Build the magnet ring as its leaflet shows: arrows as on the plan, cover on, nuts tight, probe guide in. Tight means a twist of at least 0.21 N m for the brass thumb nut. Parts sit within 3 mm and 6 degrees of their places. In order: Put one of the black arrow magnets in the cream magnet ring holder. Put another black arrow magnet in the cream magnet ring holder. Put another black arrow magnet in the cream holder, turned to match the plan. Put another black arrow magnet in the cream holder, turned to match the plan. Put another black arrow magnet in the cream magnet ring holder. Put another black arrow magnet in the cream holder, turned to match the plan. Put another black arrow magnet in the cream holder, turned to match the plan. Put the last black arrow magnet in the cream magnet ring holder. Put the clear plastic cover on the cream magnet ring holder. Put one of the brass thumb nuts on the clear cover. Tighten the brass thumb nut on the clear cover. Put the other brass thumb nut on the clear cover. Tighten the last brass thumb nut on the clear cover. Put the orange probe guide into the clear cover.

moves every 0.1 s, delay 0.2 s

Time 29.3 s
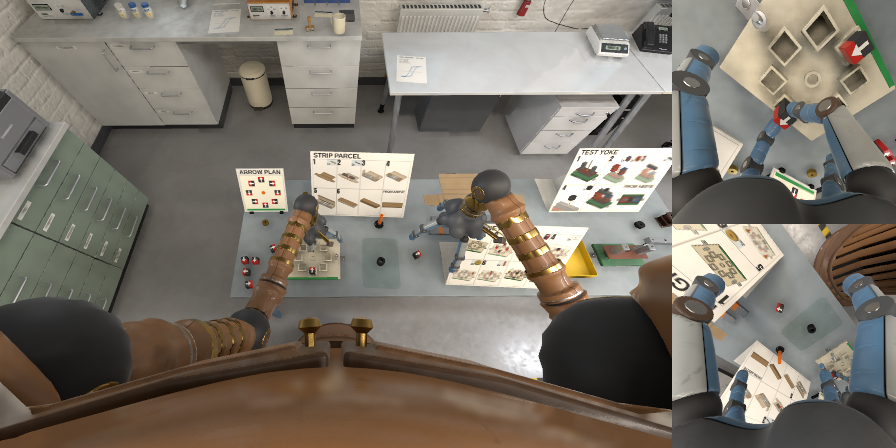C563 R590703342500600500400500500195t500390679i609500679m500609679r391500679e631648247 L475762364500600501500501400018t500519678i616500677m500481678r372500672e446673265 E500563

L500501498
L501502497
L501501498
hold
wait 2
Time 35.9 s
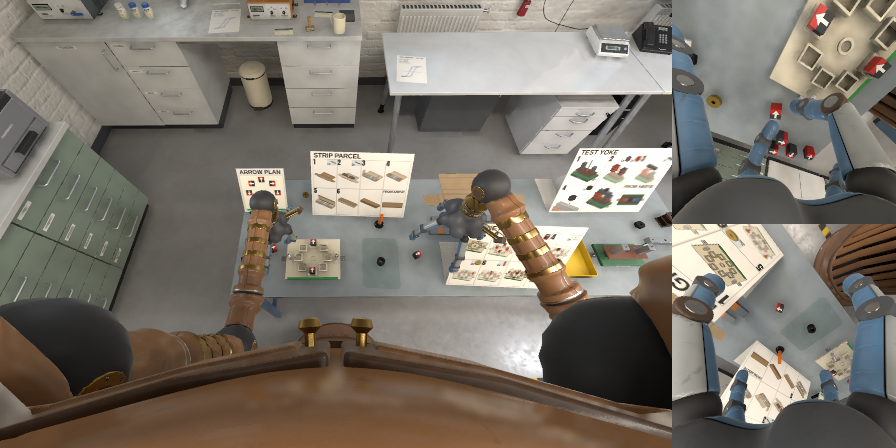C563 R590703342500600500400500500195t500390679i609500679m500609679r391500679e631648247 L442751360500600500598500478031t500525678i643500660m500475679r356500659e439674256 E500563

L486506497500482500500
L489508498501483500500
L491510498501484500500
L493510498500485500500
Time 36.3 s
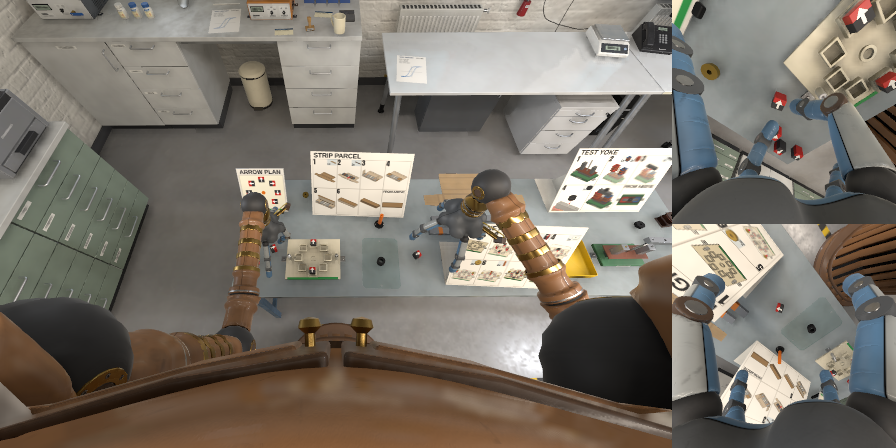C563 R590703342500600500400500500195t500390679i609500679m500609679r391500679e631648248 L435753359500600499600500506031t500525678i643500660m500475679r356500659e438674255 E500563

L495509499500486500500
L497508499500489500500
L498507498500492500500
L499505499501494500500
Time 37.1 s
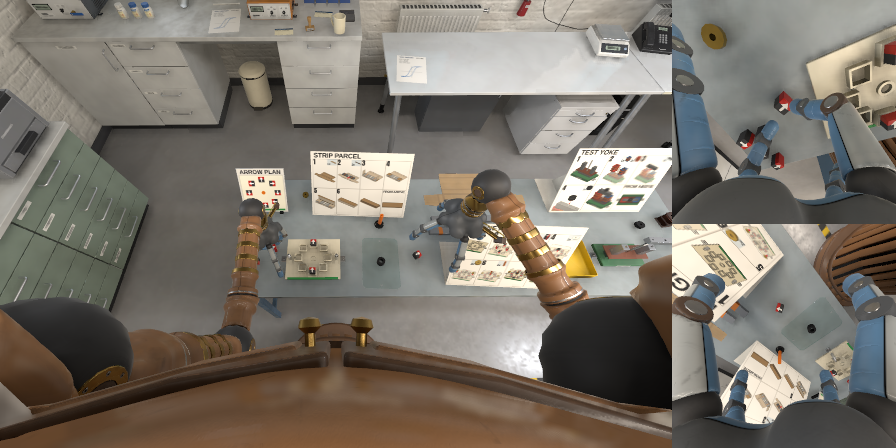C563 R590703342500600500400500500195t500390679i609500679m500609679r391500679e631648247 L432760359500600500592500539031t500525678i643500660m500475679r356500659e438674255 E500563

L499500499
hold
hold
L499501499
L499503499
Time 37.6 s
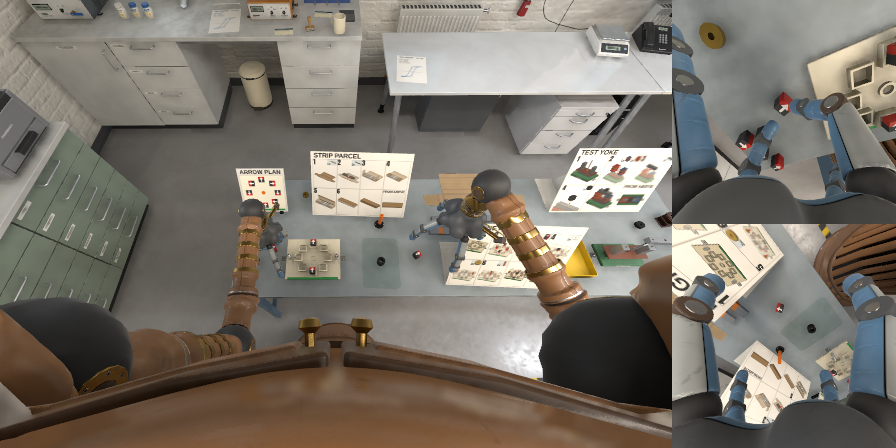C563 R590703342500600500400500500195t500390679i609500679m500609679r391500679e631648247 L432761359500600500592500539031t500525678i643500660m500475679r356500659e438674256 E500563

L500504500
L500505500
L499505499
L499505499
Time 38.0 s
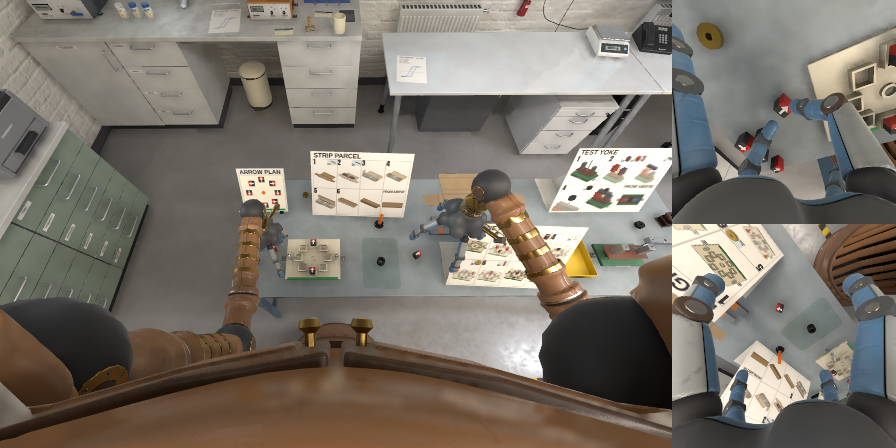C563 R590703342500600500400500500195t500390679i609500679m500609679r391500679e631648248 L432763359500600500592500539031t500525678i643500660m500475679r356500659e438674256 E500563

L499505499
L499505499
L499505499501500500500
L499505499
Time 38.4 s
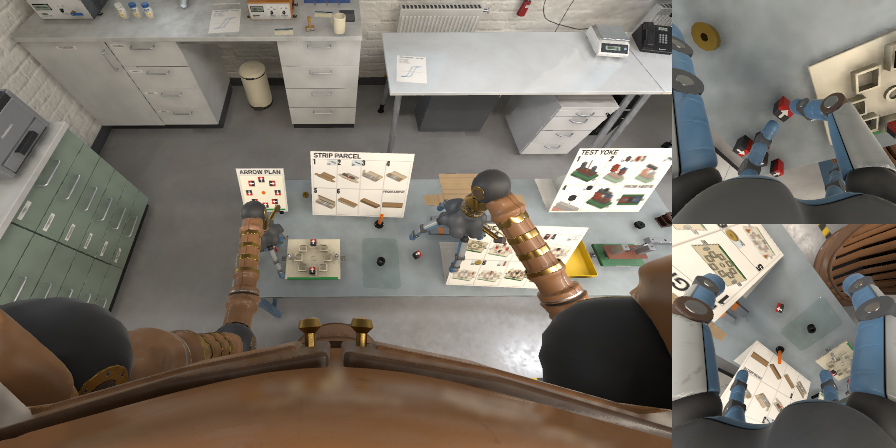C563 R590703342500600500400500500195t500390679i609500679m500609679r391500679e631648247 L432765359500600499592500539031t500525678i643500660m500475679r356500659e438674257 E500563

L499505498
L499505499
L499504499
hold
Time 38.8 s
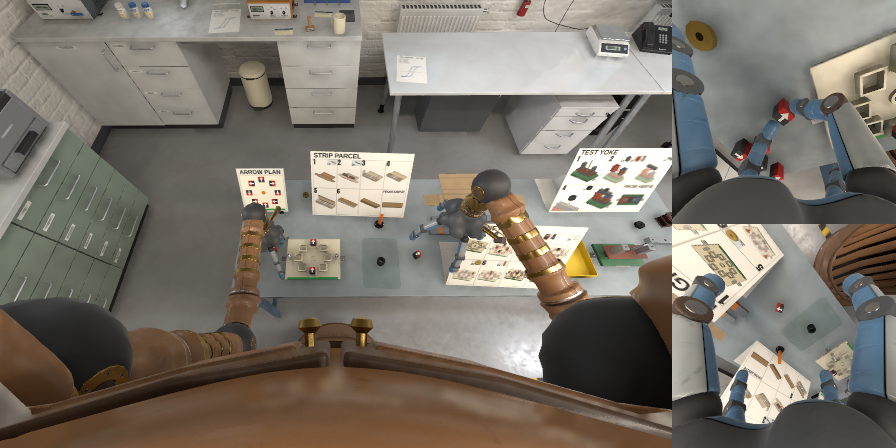C563 R590703342500600500400500500195t500390679i609500679m500609679r391500679e631648248 L432768359500600500592500539031t500525678i643500660m500475679r356500659e438674257 E500563

hold
Li503500497m500502500r498500498
Lt500494501m500506500
Lt500491501
Lt500495500i503500497m500506499
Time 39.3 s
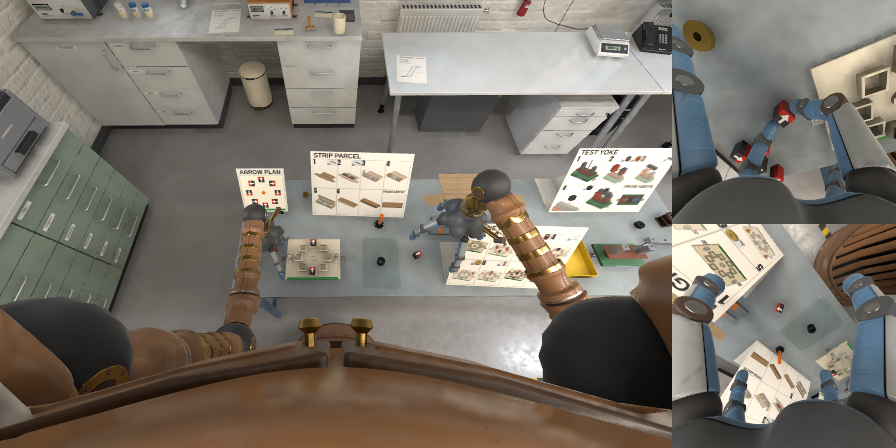C563 R590703342500600500400500500195t500390679i609500679m500609679r391500679e631648247 L432768359500600500592500539028t500524679i643500660m500476680r356500660e438674257 E500563

Lm500505498
Lt500490493i501500499m500518490r500500499
Lt500482489i497500502m500527483r504500503
Lt500479486i494500505m500531479r507500506
Lt500477485i493500505m500534476r506500505
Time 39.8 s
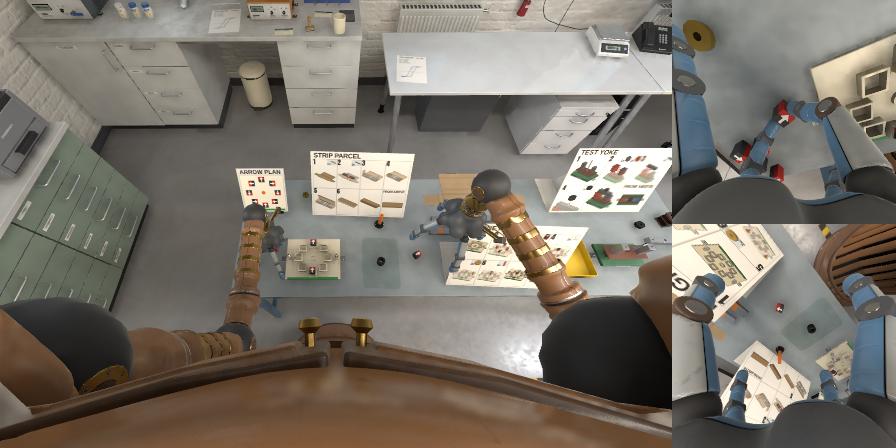C563 R590703342500600500400500500195t500390679i609500679m500609679r391500679e631648248 L432768359500600500592500539020t500519679i641500662m500480679r359500662e438674257 E500563

Lt500475484i495500503m500537474r505500503
Lt500475483i496500503m501538472r504500503
Li493500505r502500502
hold
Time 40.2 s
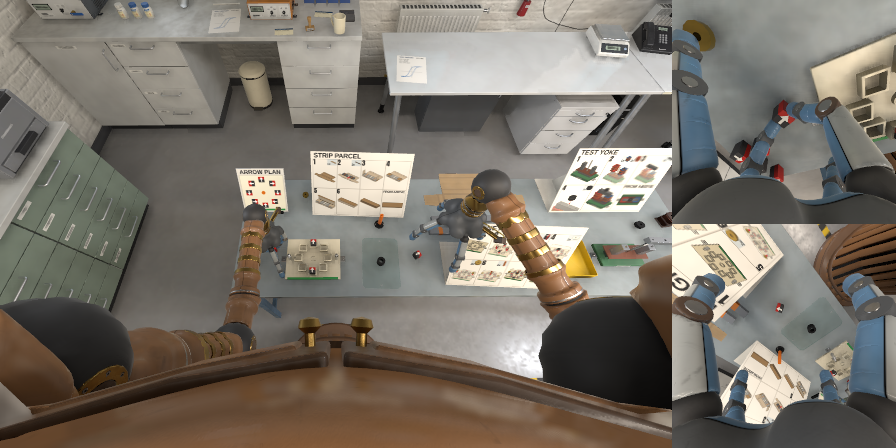C563 R590703342500600500400500500195t500390679i609500679m500609679r391500679e631648247 L432768359500600500592500539018t500518678i632500669m499480679r370500670e438674257 E500563

Li498500501m500539471
Lt500474483r503500501
L499498499r504500502
L499497499r505500503
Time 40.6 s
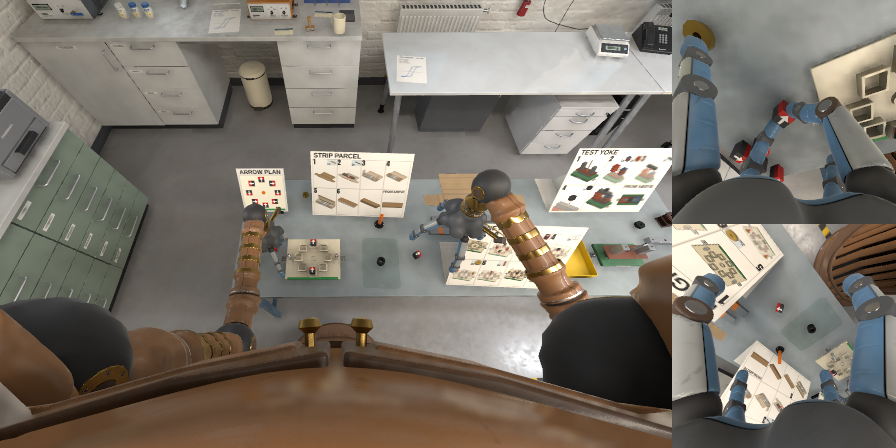C563 R590703342500600500400500500195t500390679i609500679m500609679r391500679e631648247 L432768359500600500592500539018t500518678i626500673m500480679r371500671e438674257 E500563

L500495499t500475483r506500503
L500494499
L499492499
L498491499r504500502
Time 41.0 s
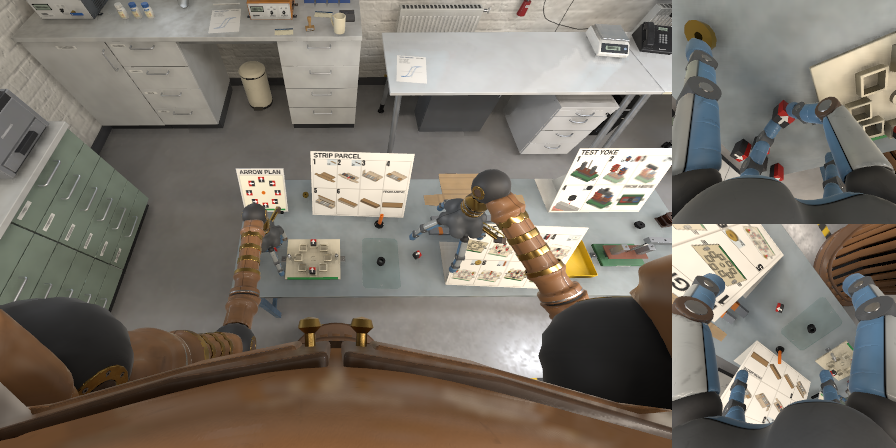C563 R590703342500600500400500500195t500390679i609500679m500609679r391500679e631648247 L432767359500600500592500539018t500518678i624500674m500480679r376500674e438674257 E500563

L499490499
L499488500500501500500
L499486500500502500500
L500485499500504500500
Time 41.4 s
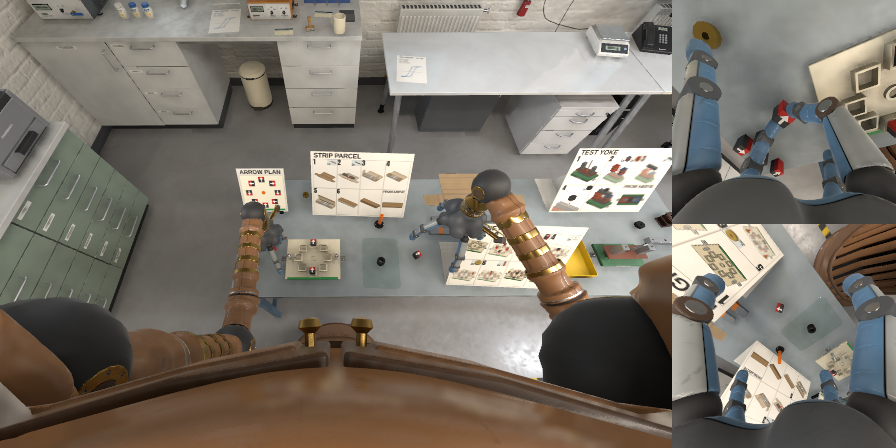C563 R590703342500600500400500500195t500390679i609500679m500609679r391500679e631648247 L432764359500600500592500539018t500518678i624500674m500480679r382500676e438674256 E500563

L501484499500506500500
L503483498499509500500
L506483498499512500500
L511485497500514500500
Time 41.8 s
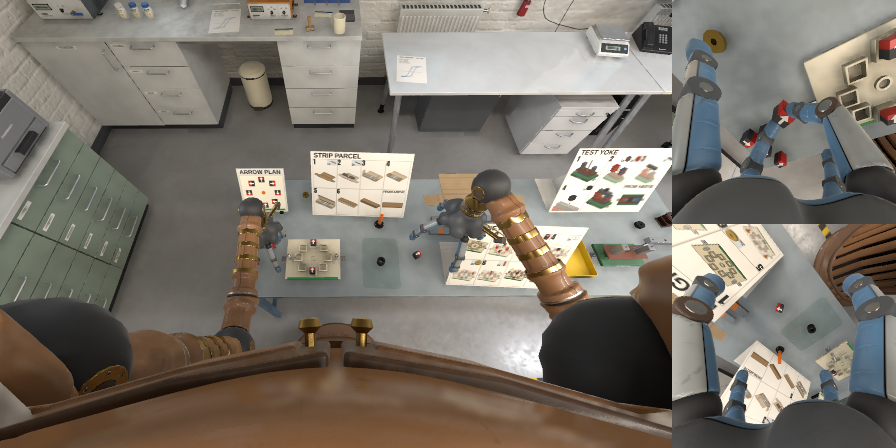C563 R590703342500600500400500500195t500390679i609500679m500609679r391500679e631648247 L432757359500600501594500534018t500518678i624500674m500480679r383500677e438674255 E500563

L516489496500516500500
L519494495500518500500
L520497495500518500500
L521499495499518499500
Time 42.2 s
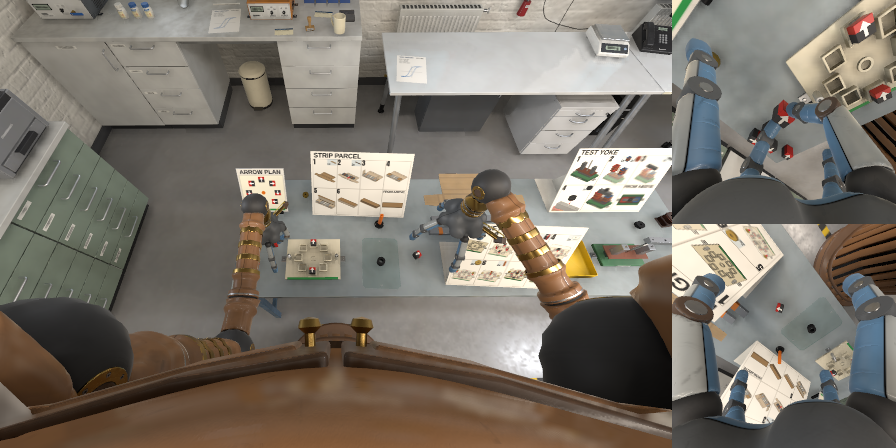C563 R590703342500600500400500500195t500390679i609500679m500609679r391500679e631648247 L438751358499600500599501512018t500518678i624500674m500480679r383500677e438674253 E500563

L521499496499518499500
L520499496500518500500
L520499495500518500500
L520499495500518499500
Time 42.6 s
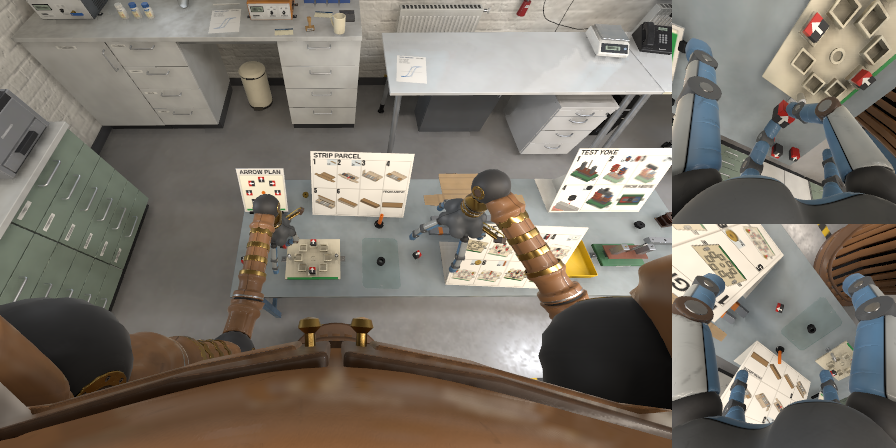C563 R590703342500600500400500500195t500390679i609500679m500609679r391500679e631648248 L449750356500600500598500480018t500518678i624500674m500480679r383500677e438674252 E500563

L520499495500518499500
L521500495500519499500
L521500495500519500500
L520499496500518500500
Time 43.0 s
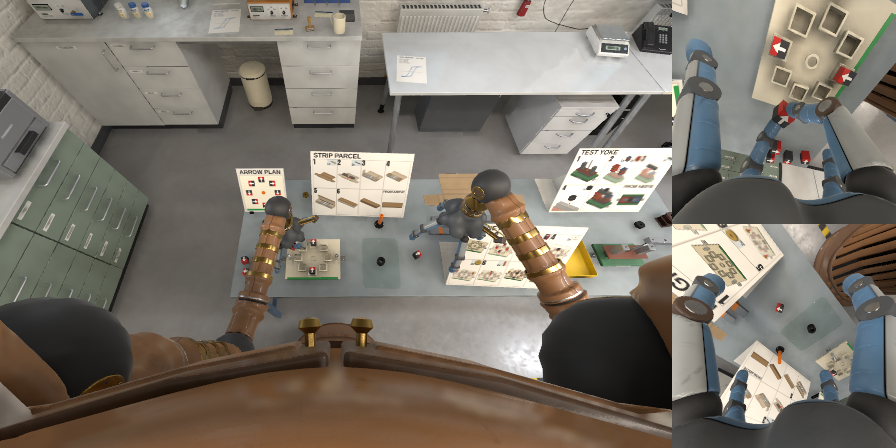C563 R590703342500600500400500500195t500390679i609500679m500609679r391500679e631648248 L458750354500600500588500453018t500518678i624500674m500480679r383500677e439674251 E500563

L520499496500518499500
L521499495500518499500
L521499494500518500500
L521499495500518500500
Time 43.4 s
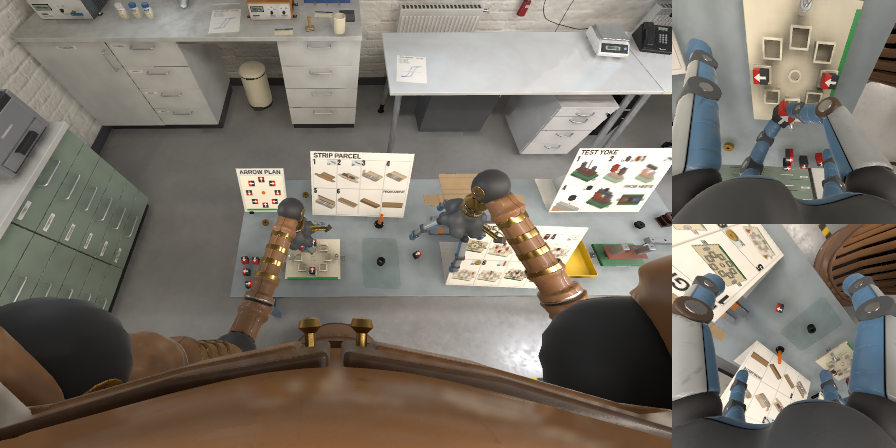C563 R590703342500600500400500500195t500390679i609500679m500609679r391500679e631648248 L467750353500600500574500432018t500518678i624500674m500480679r383500677e439674252 E500563

L520500495500518499500
L520500495500518499500m501540470r501500500
L520499495500518500500
L520500496500518500500
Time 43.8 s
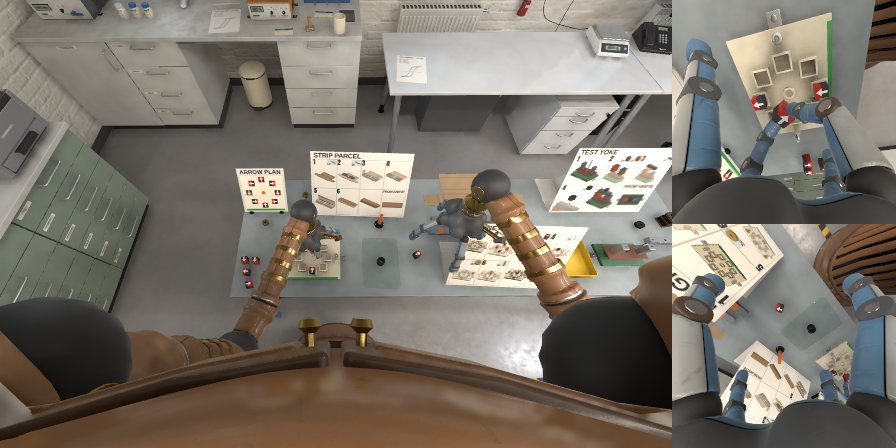C563 R590703342500600500400500500195t500390679i609500679m500609679r391500679e631648248 L477751351500600500548500412018t500518678i624500674m500480679r383500677e441674253 E500563

L519502496500518500500
L517504496500517499500
L513507496500515499500
L509509497500512500500
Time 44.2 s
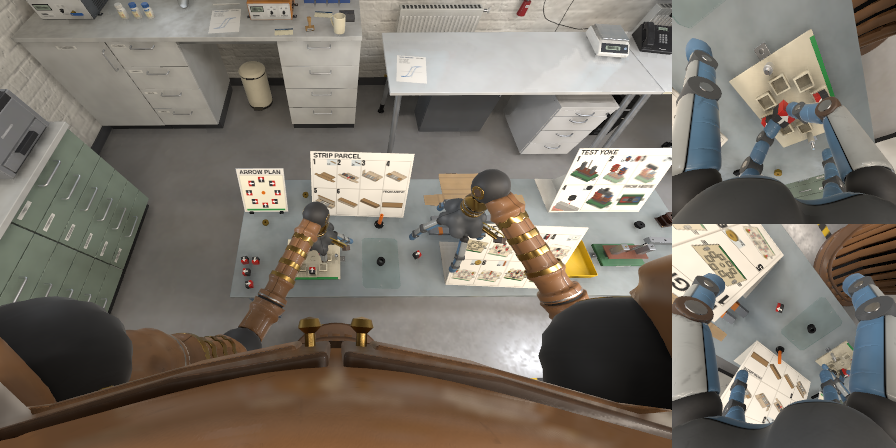C563 R590703342500600500400500500195t500390679i609500679m500609679r391500679e631648248 L486751349500600500525500403018t500518678i624500674m500480679r384500677e442674254 E500563

L506510498500510500500
L503510498500507499500
L501510498501504499500
L500509498501502500500
